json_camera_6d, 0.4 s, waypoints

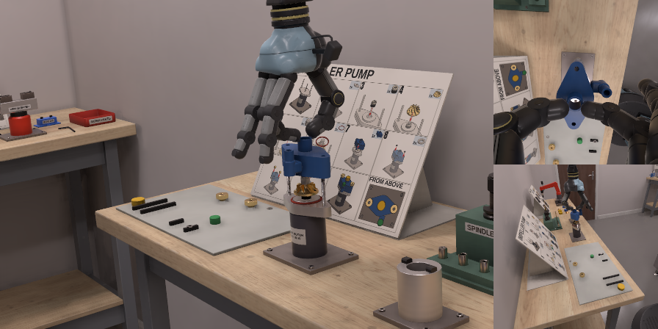R 90 -44 1308, 12 97 22, -83 22 -52, 15, tips 0 -21 159, 30 94 176, 0 17 160, -30 103 173. Base. Camera 1334, -8 -97 -24
{"arm": {"position": [0.090, -0.044, 1.308], "rotation": [0.550, 0.114, -0.827, -0.826, 0.219, -0.519], "gripper": 0.015, "thumb": [0.000, -0.021, 0.159], "index": [0.030, 0.094, 0.176], "middle": [0.000, 0.017, 0.160], "ring": [-0.030, 0.103, 0.173]}, "base": [0.000, 0.000, 0.000]}

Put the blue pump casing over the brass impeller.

{"arm": {"position": [0.090, -0.038, 1.309], "rotation": [0.550, 0.113, -0.828, -0.828, 0.208, -0.521], "gripper": 0.001, "thumb": [0.000, -0.012, 0.154], "index": [0.030, 0.094, 0.176], "middle": [0.000, 0.004, 0.153], "ring": [-0.030, 0.109, 0.170]}, "base": [0.000, 0.000, 0.000]}
